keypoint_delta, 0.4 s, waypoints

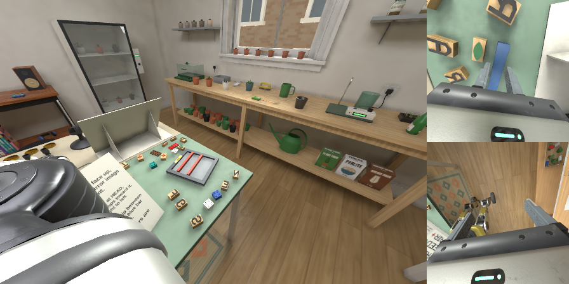R 439 136 -101, 0 100 0, 77 0 -64, 110. L -496 527 312, 0 100 0, 73 0 -68, 33. Base. Head 40 36. Camera 1377, 0 59 81, 100 0 0

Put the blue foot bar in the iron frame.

R500500500 L500507500 B500500500
